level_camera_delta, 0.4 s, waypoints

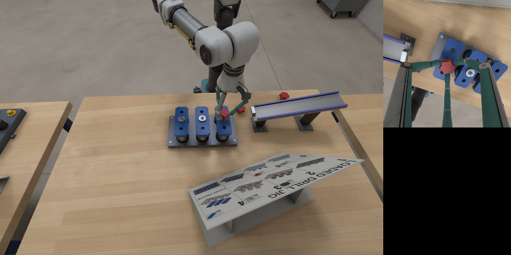R 112 541 416, 0 100 0, -100 0 9, 37, tips 0 -25 198, 22 12 199, -22 14 198. Base. Camera 679, -2 84 54, 100 3 0

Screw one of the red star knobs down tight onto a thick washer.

R499500500500623500485t500522493i471484488m528482489 B500500500
